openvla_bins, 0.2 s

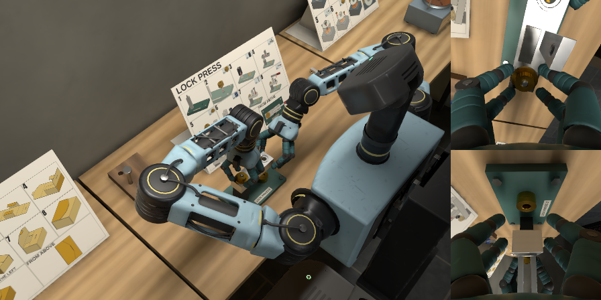R 127 25 1350, -43 85 30, 74 52 -43, 51, tips 19 -33 131, 19 34 131, -19 34 131, -19 -34 131. L 47 71 1263, 0 63 78, 88 37 -30, 29, tips 18 23 131, 19 -23 131, -19 -23 131, -19 22 131. Base. Camera 1156, 0 -63 -78

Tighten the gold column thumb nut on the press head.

128 128 128 128 128 128 118 128 128 128 128 128 128 128 128 128 128 128 128 128 128 129 128 125 124 67 128 128 128 128 128 128 128 128 128 128 128 128 128 128 128
